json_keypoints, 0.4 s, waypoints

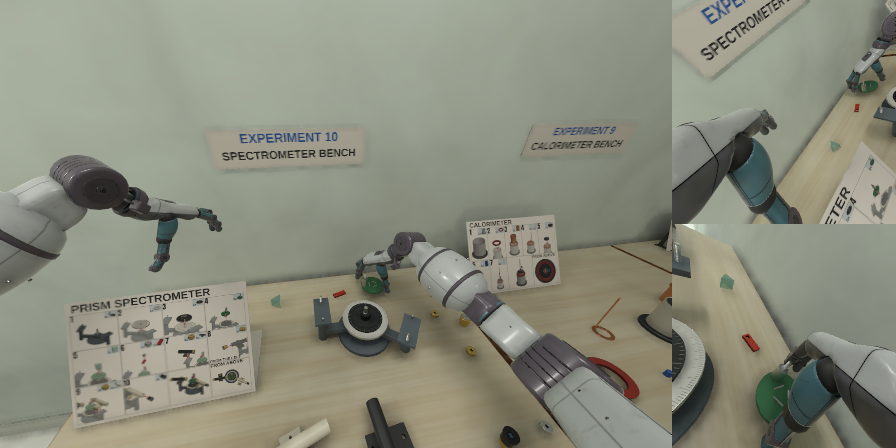R 825 -193 908, -1 0 -100, 67 74 -1, 114, tips 21 -9 153, 30 125 155, 6 125 155. L 664 358 1207, 1 0 -100, -94 34 -1, 119, tips 22 38 135, 30 -153 136, 5 -155 138. Base. Head -3 29. Camera 143 -5 1558, 87 -5 -48, -6 -100 0
{"right": {"points": [826.4, -192.4, 1028.3, 780.3, -242.7, 909.0, 869.9, -143.0, 907.6], "thumb": [21.5, -9.3, 153.1], "index": [29.7, 125.4, 154.8], "middle": [5.8, 125.0, 154.7]}, "left": {"points": [663.4, 358.0, 1326.8, 599.1, 381.9, 1206.3, 729.6, 334.2, 1207.3], "thumb": [21.5, 37.8, 135.0], "index": [29.7, -153.4, 136.3], "middle": [5.4, -154.6, 137.8]}, "base": [0.0, 0.0, 0.000], "head": [-0.056, 0.503]}

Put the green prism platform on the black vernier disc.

{"right": {"points": [825.7, -191.9, 1013.5, 779.9, -242.1, 894.1, 869.4, -142.7, 892.9], "thumb": [21.6, -9.1, 153.2], "index": [29.6, 124.7, 154.9], "middle": [5.8, 125.2, 154.7]}, "left": {"points": [663.3, 358.0, 1326.7, 598.9, 381.9, 1206.2, 729.4, 334.2, 1207.1], "thumb": [21.7, 37.8, 134.9], "middle": [5.5, -154.8, 137.7]}}
